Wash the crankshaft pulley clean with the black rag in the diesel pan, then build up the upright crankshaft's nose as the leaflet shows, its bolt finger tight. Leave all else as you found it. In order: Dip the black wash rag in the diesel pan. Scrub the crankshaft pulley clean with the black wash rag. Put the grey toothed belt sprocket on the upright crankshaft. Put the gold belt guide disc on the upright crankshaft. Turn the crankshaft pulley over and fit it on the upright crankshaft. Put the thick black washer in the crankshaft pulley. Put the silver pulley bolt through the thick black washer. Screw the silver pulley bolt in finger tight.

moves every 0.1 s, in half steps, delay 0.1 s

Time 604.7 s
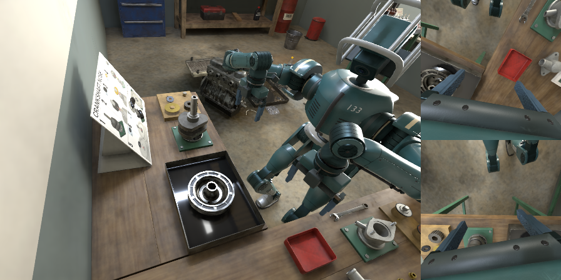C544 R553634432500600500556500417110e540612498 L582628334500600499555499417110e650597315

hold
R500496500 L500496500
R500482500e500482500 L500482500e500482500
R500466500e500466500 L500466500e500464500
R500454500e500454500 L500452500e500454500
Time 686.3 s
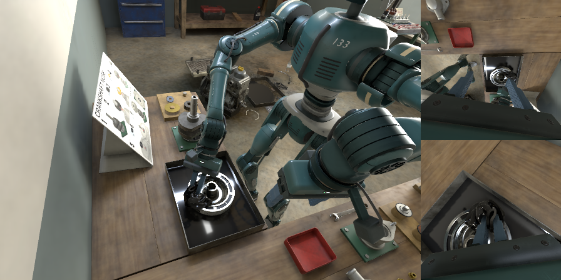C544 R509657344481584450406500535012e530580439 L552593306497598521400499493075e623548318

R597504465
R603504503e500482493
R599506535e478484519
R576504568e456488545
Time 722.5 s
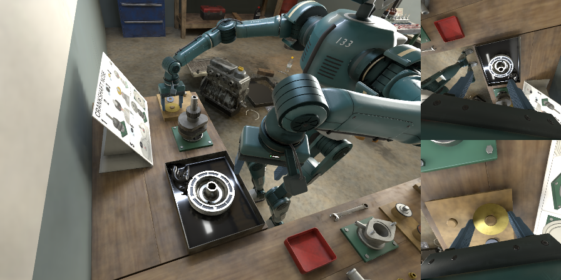C544 R473665470500600499409500459073e529585512 L537593322501598521401499511075e609549321

R500468498500498500500
R500438498500490500500
R501418496500478500500
R501404488500458500500
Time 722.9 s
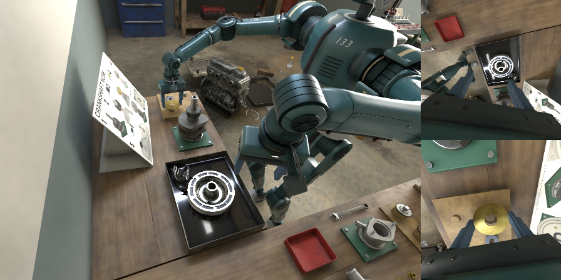C544 R473656470500600499411500454073e529579516 L537593322501598521401499511075e609549321

R504406484500440500500
R507406481500428500500e498452508
R509412480500428500500e494454499
R509416473500428500500e494460490
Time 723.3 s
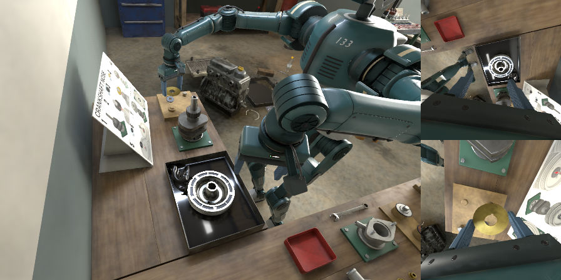C544 R474636467500600499441499420073e528569517 L537593322501598521401499511075e609549321

R510426467502428499500e498470485
R515436454502428500500e492474473
R522448437500428500500e494474466
R526464422500430500500
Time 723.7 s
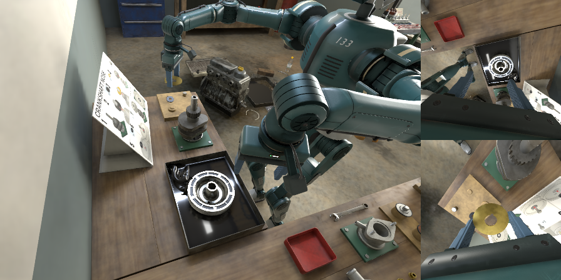C544 R477621458500600500490500401073e527563512 L537593322501598521401499511075e609549321

R528480412500432500500
R530492404500436500500
R532502405500440500500
R532506405500444500500
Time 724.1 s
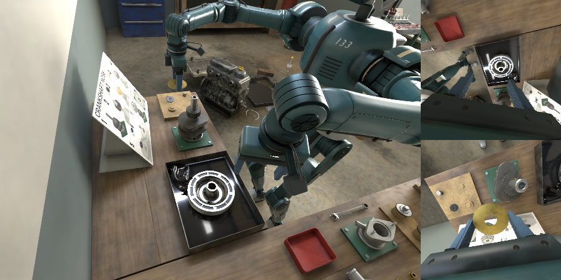C544 R483617439500600500539500408073e526563498 L537593322501598521401499511075e609549322

R530506413500448500500
R522504435500462500500e506494450
R513502466500478502500e502496474
R506500485498490501500e499498487
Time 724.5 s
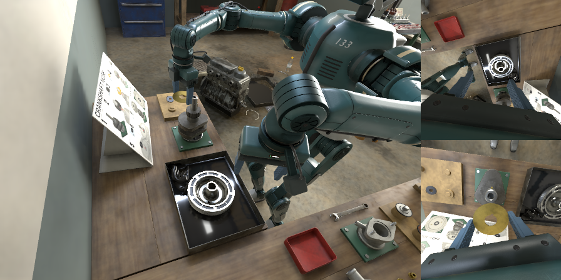C544 R488618422500600501567500425073e527563487 L537593322501598521401499511075e609549321

R504502491498494500500
R501500494
R501498496500498500500
hold
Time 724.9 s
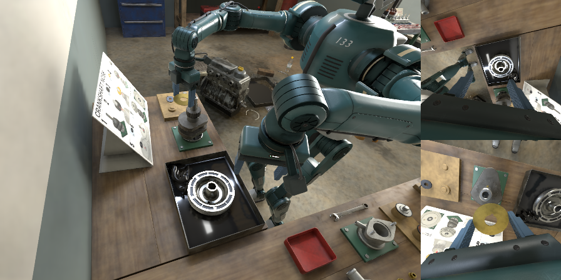C544 R489618420500600500570500428073e527563486 L537593322501598521401499511075e609549321

hold
R500500500
hold
R501500502
R510500511
R522500520
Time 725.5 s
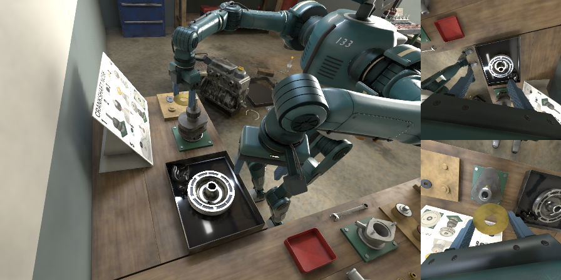C544 R489618421500600500570500429073e527563488 L537593322501598521401499511075e609549321

R534500531500502500500
R538502536
R530504530500502498500
R520504519
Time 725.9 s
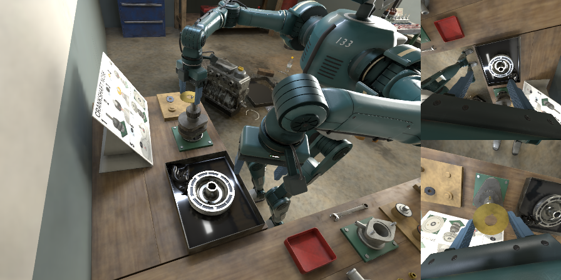C544 R496619427499600500569500428073e526563498 L537593322501598521401499511075e609549321

R512504509
R507502506
R503502503
hold
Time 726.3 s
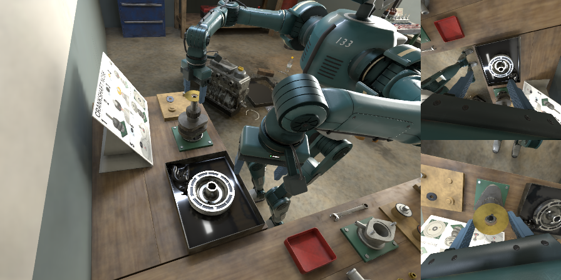C544 R499619429500600500569500428073e526563500 L537593322501598521401499511075e609549321

hold
R500500500
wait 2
R500504500
R500506500
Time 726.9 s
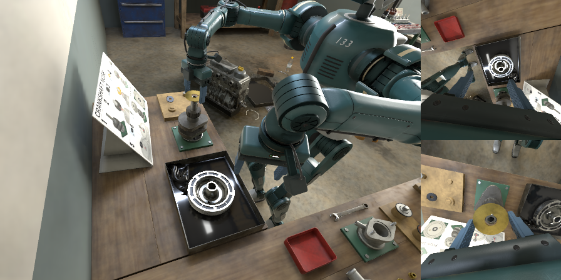C544 R499620429500600500569500428073e526564500 L537593322501598521401499511075e609549321

R500508500
R500508500
R500508500
R500506500
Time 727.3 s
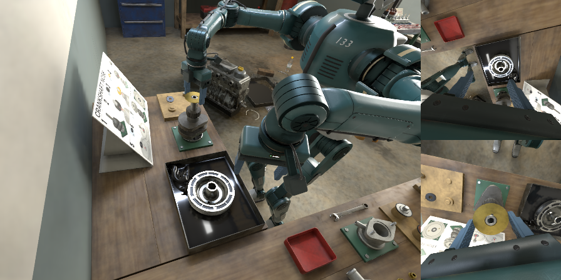C544 R499621429500600500569500428073e526565500 L537593322501598521401499511075e609549321

R500504500
R500502500
hold
hold
R500508500
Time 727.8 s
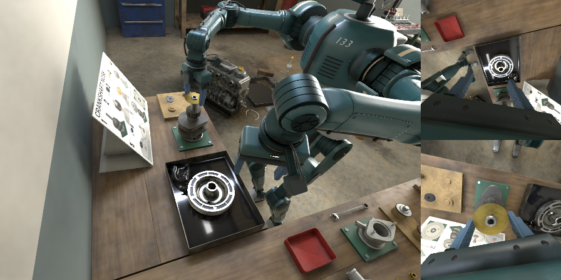C544 R499622429500600500569500428073e526565500 L537593322501598521401499511075e609549321

R500516500
R498522500
R498524500
R500524500
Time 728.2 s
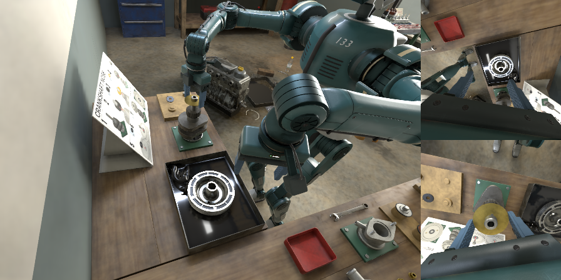C544 R498626429501600500569500428073e526567500 L537593322501598521401499511075e609549321

R500520500
hold
hold
hold
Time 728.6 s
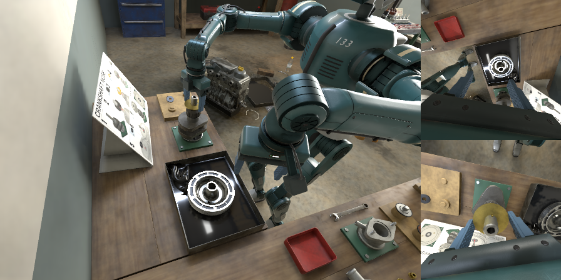C544 R498629429501600500569500428073e526568500 L537593322501598521401499511075e609549321

R500514500
R500526500e500508498
R500532500e500506498
R500528500
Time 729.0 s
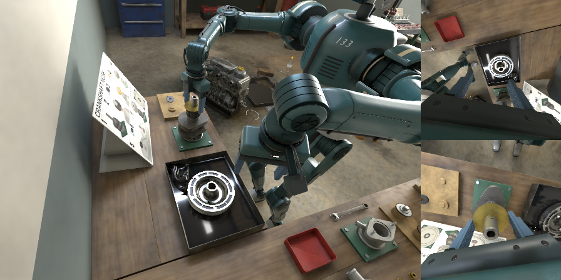C544 R498633429501600500569500428073e526570499 L537593322501598521401499511075e609549321

R498516500
hold
hold
hold
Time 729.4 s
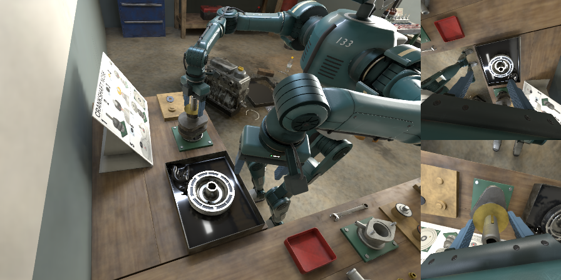C544 R498635429500600500569500428073e526570499 L537593322501598521401499511075e609549321

R500506500500500500515 L494514509500508502460
R500502500 L487530519498518501460
R500486500 L479554534495532503460
R501462502 L476574548493544504460
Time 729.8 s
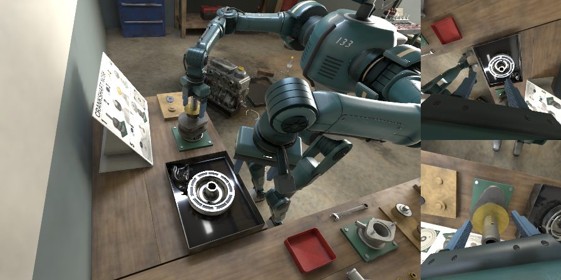C544 R498634429500600500569500428088e526570499 L534599326503598519403498524053e607551322

R501434502 L476586554492550506465
R502410500500500500476 L474590553492552508500
R516404512500498500500 L472588555492554508500
R532412529500496500500e505454538 L469588558492554506500
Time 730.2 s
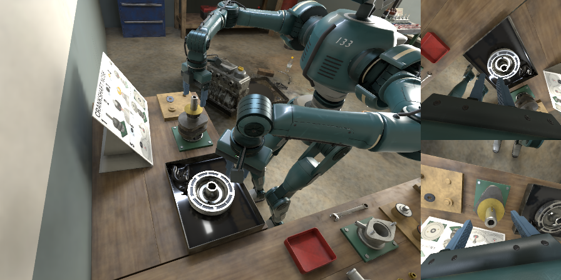C544 R500617430500600500570500428076e526563502 L528618338504599512420496559018e601558324

R551436550500492500500e509462562 L469588560492552506500
R568460566500490498500 L469590558492552508500
R576474575500490498500 L471586557492550508500
R580476577500488498500 L472580555492548506500
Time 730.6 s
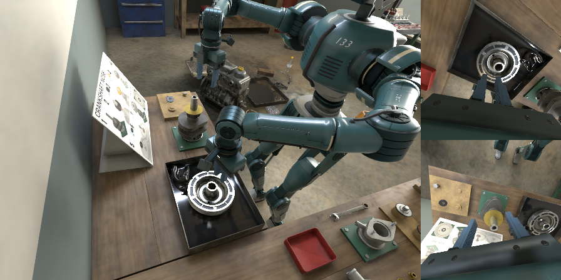C544 R513607443500600500574500433064e529557517 L521637350503600504449497586018e591566331

R577474579502488499500 L477560544494536507500
R576472577500488498500 L485540529497524505500
R576474575500488498500e537488573 L493520513497512503500
R572480567500490498500
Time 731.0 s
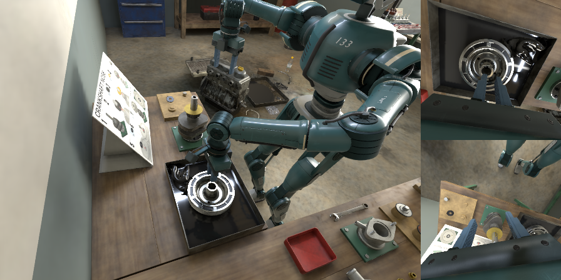C544 R529601460500600500580500440064e536556535 L518647357500600501467499594018e587570335

R551488550502494499500 L498498500500500500500
R530494530502496499500
R515498514
R510500509 L500500500
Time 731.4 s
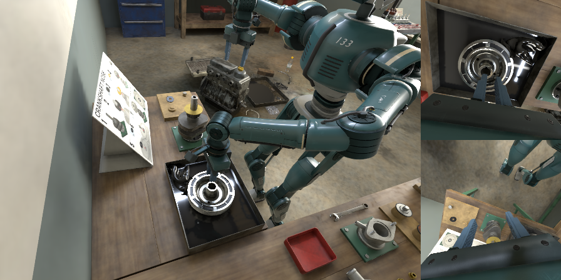C544 R537599467500600501582500443064e540555542 L517647357500600501467500594018e586570335

hold
R501500502
hold
R500500500
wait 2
L502514500
